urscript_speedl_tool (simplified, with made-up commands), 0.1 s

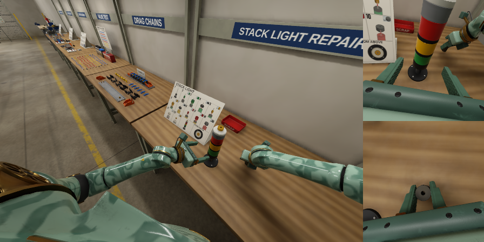R 369 611 336, 24 88 40, 86 -1 -51, 27. L 92 500 329, 80 43 42, 46 -1 -89, 83. Base. Camera 670, 0 68 73, 100 0 0

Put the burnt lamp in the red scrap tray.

right: speedl(in_tool([0.119, 0.065, -0.175, -0.03, 0.02, 0.08]), a=5)
right: rq_move(254)
left: speedl(in_tool([0.000, 0.000, 0.000, 0.00, 0.00, 0.00]), a=5)
left: rq_move(62)
set_base([0.000, 0.000, 0.00])
